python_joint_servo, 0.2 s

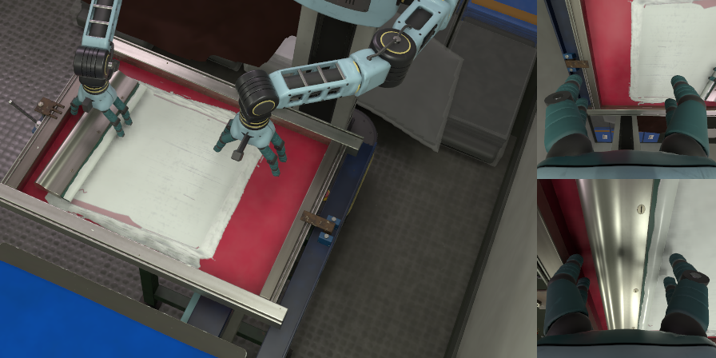R joints 56 59 -62 79 -106 86 109, 511 -403 35, -1 -1 -100, 4 100 -1, 112, tips 19 -65 132, 19 64 131, -19 64 131, -19 -64 131. L joints 102 -3 -87 42 -84 100 -45, 570 2 261, 0 0 -100, 0 -100 0, 112, tips 19 66 131, 19 -66 131, -19 -66 131, -19 66 131. Torso joints 730. Camera 1396 270 1778, -46 -12 -88, -39 92 8
right.servo_j([0.986, 1.036, -1.086, 1.384, -1.858, 1.494, 1.896])
right.gripper.move(0.112)
right.move_thumb(0.019, -0.065, 0.132)
right.move_index(0.019, 0.064, 0.131)
right.move_middle(-0.019, 0.064, 0.131)
right.move_ring(-0.019, -0.064, 0.131)
left.servo_j([1.778, -0.046, -1.524, 0.729, -1.460, 1.749, -0.781])
left.gripper.move(0.112)
left.move_thumb(0.019, 0.066, 0.131)
left.move_index(0.019, -0.066, 0.131)
left.move_middle(-0.019, -0.066, 0.131)
left.move_ring(-0.019, 0.066, 0.131)
torso.move(0.730)

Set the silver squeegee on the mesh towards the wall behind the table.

right.servo_j([0.969, 1.021, -1.093, 1.356, -1.867, 1.465, 1.893])
right.gripper.move(0.111)
